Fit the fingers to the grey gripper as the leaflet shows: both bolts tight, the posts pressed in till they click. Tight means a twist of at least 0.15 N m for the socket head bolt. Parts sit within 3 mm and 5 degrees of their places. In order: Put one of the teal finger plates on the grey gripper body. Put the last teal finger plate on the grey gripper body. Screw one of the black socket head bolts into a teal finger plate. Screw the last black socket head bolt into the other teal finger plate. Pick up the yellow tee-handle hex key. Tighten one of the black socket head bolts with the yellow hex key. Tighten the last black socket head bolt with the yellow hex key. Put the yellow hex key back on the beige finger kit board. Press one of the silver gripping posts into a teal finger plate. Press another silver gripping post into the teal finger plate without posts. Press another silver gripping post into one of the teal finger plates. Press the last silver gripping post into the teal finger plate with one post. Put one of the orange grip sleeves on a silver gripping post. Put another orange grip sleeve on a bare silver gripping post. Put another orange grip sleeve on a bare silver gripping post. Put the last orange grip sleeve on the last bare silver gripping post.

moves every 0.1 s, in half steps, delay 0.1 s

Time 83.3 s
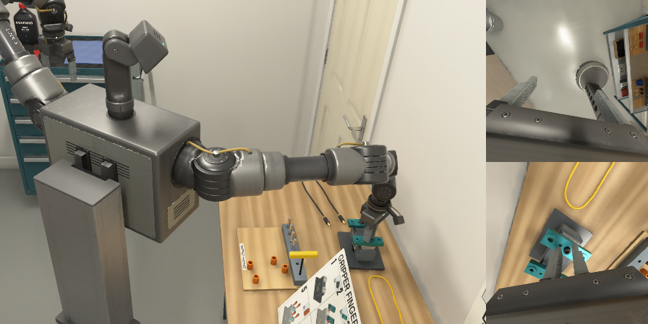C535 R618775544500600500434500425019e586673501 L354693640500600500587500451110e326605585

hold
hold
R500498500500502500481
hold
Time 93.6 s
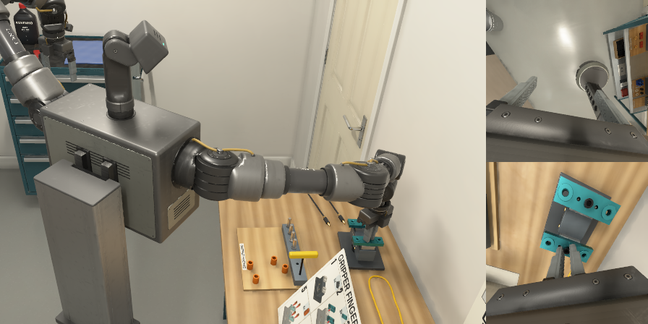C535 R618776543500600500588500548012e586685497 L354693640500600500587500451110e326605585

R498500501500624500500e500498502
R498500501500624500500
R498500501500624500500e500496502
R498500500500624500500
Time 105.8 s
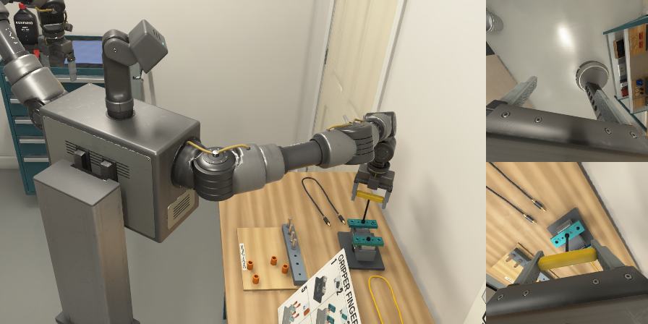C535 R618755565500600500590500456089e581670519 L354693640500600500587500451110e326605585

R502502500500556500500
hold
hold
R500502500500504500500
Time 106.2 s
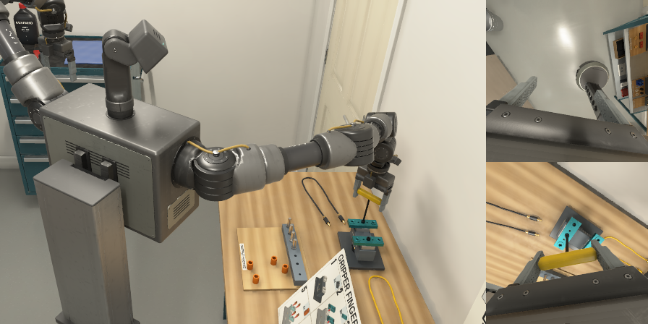C535 R618755564500600500572500430089e581670519 L354693640500600500587500451110e326605585

Re500494498
hold
hold
hold
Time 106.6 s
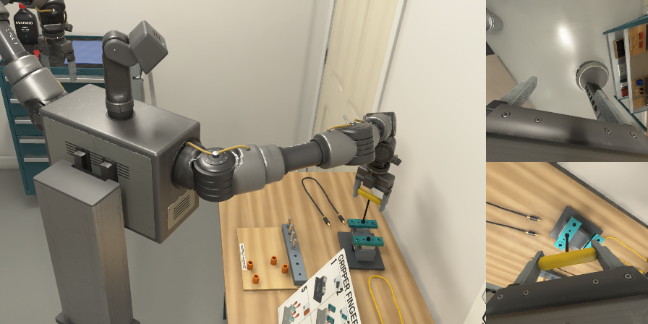C535 R618755564500600500572500430089e581670519 L354693640500600500587500451110e326605585

R500502500500492500500
R500498500500482500500
R500488500500484500500
R500476500500486500500
R500470498500460500500
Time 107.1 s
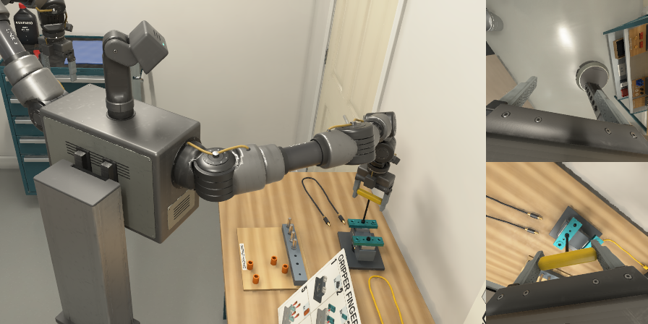C535 R618754564500600500577500436089e581669518 L354693640500600500587500451110e326605585

R499470494500426500500
R500474490500402500500
R499478485500392500500e501462488
R501484480498388500500
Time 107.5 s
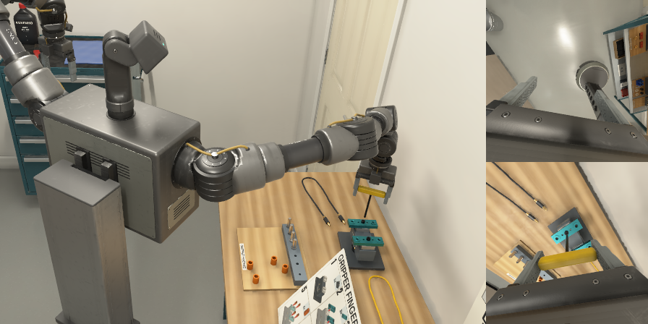C535 R618749564500600500596500473089e581664517 L354693640500600500587500451110e326605585

R499488477500386500500
R502490476500386500500
R502492476500388500500e508492475
R500494475500388500500e509496471
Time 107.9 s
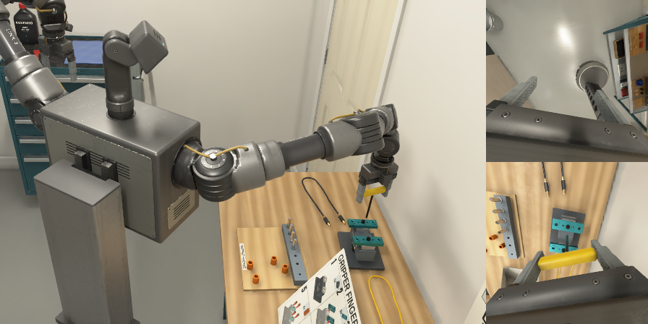C535 R618746559500600500588500548089e582658512 L354693640500600500587500451110e326605585

R500496473500386502500e509500471
R500496473500386502500e506494473
R500498473500386500500e506494473
R500498475500386500500e506498475
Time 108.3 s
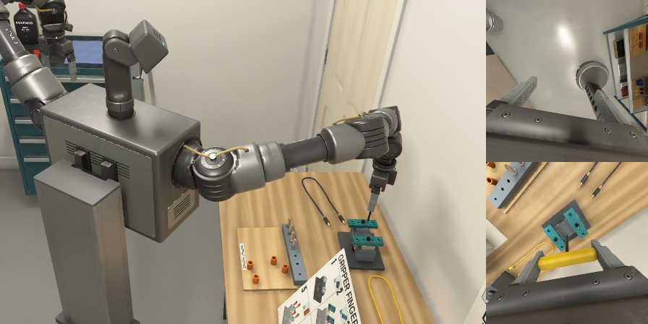C535 R618745554500600500529500596089e583657507 L354693640500600500587500451110e326605585

R500498475500386500500e506502473
R500496475500386500500e506498475
R500498475500386500500e505494472
R500498473500386500500e504494474
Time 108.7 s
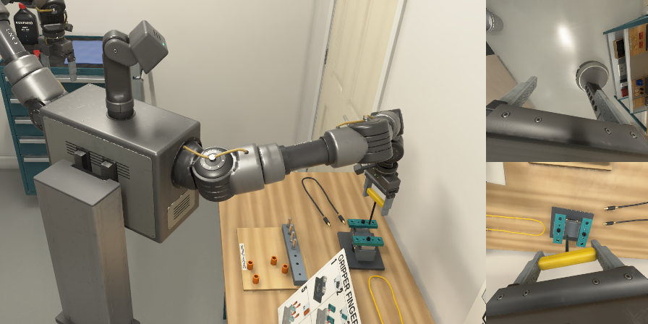C535 R618745550500600500454500589089e585657502 L354693640500600500587500451110e326605585

R500498475500392500500e504498474
R501496480500416502500e504504474
R500498484500448502500
R500500490500476500500
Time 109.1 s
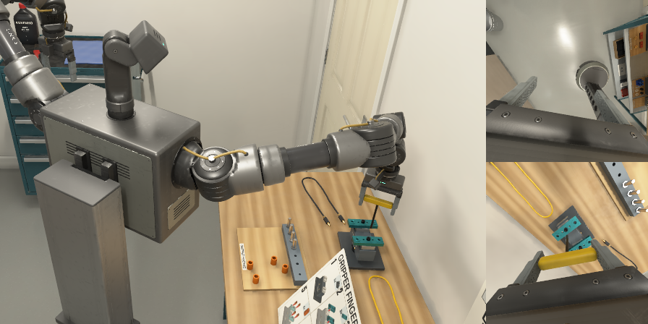C535 R618745545500600500407500537089e585656497 L354693640500600500587500451110e326605585

R500500498500492500500
R500500500500498500500
R498500500
hold
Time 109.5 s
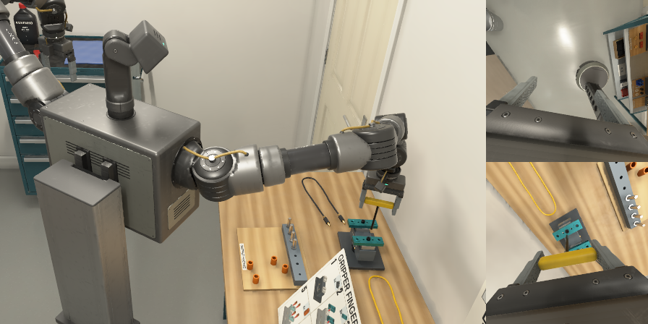C535 R618745544500600500404500527089e586656495 L354693640500600500587500451110e326605585

hold
R500514500
R500528500
R500540500
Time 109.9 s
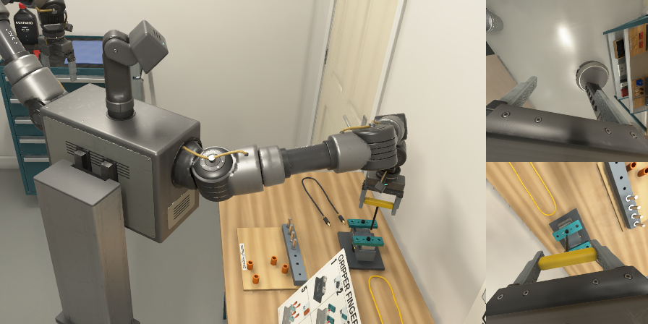C535 R618745544500600500404500526089e586657495 L354693640500600500587500451110e326605585

R500540500
R500532500
R498520500e503520495
R500512500
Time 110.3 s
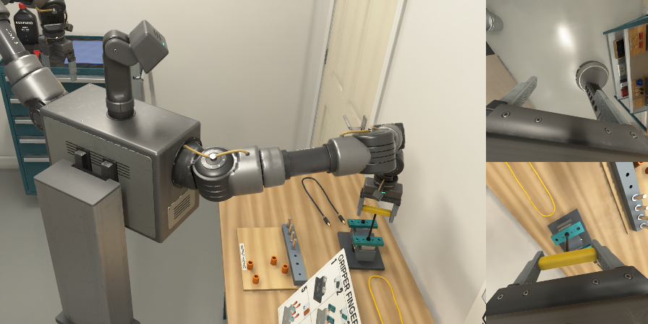C535 R618753544500600500404500526089e586661496 L354693640500600500587500451110e326605585

R499510498
R500510498
hold
hold
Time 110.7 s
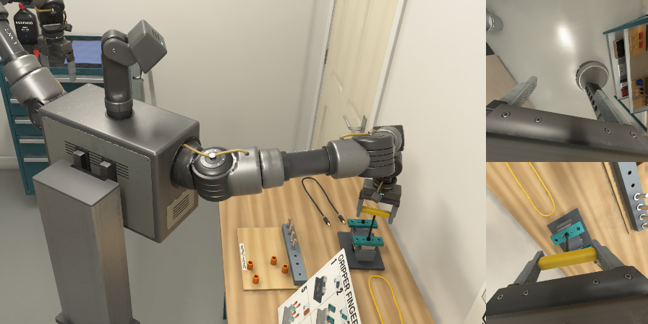C535 R618754544501600500404501526089e586663496 L354693640500600500587500451110e326605585

hold
hold
R500504498
R500498498
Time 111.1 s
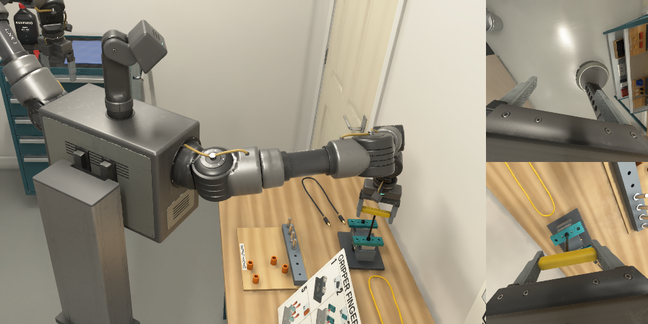C535 R618754544500600500404500527089e586663496 L354693640500600500587500451110e326605585

R500496498
R500494498
hold
hold
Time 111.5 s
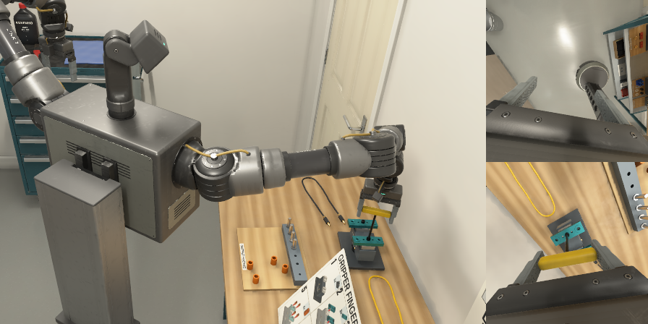C535 R618753544500600500404500526089e586662496 L355693640500600500587500451110e326605585

hold
hold
hold
R500504500
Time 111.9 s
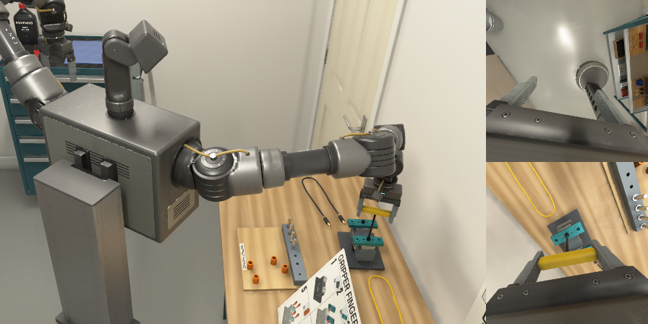C535 R618753543500600500404500526089e586662496 L354693640500600500587500451110e326605585

R500508500
R498510500
R498508500
hold
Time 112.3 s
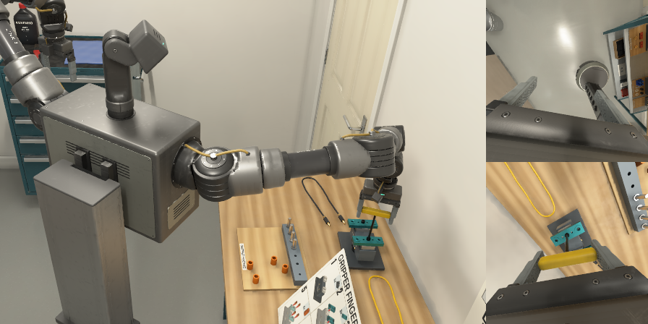C535 R618754543500600500404500527089e586663496 L354693640500600500587500451110e326605585

R500508500
hold
hold
hold
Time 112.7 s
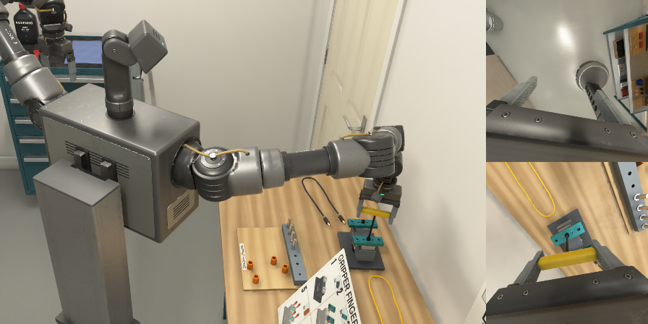C535 R618754543500600500404500527089e586663496 L354693640500600500587500451110e326605585

R500508500500530500500
R500508500500564500500
R500508500502598500500
R500508500502616500500
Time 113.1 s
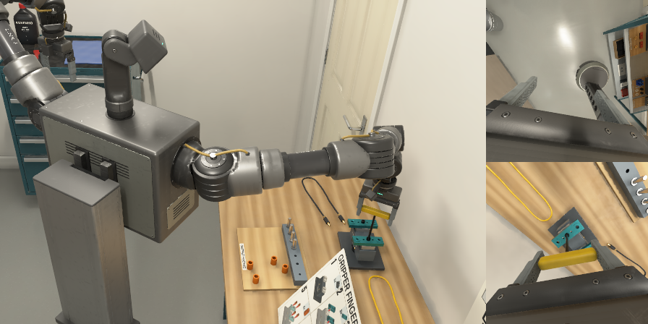C535 R618754544501600499414501551089e586664496 L354693640500600500587500451110e326605585

R500508500502626500500
R500508500501628502500
R500508500501630502500e500504498
R500508500500628500500e500500502
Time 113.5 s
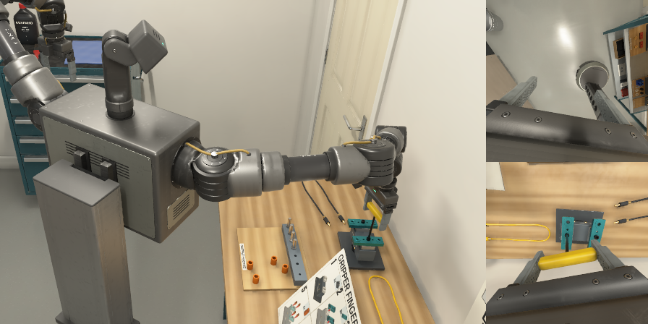C535 R618754543500600500481500598089e587667495 L354693640500600500587500451110e326605585

R500508500500628500500e500498500
R500508500500628500500e500504500
R500508500500628502500e500500502
R500508500500628502500e500502502
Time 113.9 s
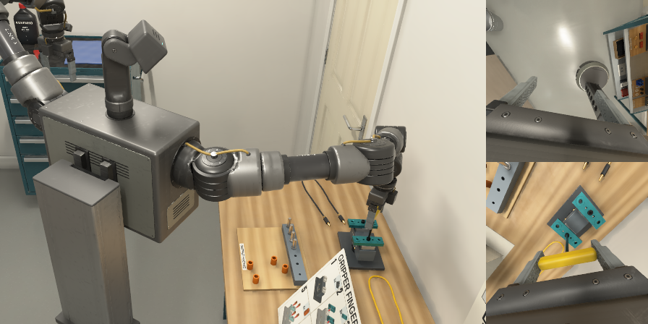C535 R618754544501600500563499577089e587667495 L354693640500600500587500451110e326605585

R500508500500626500500e500504500
R500508500500628500500e503506497
R500508498500628500500e500502500
R500508498501626502500e500500502
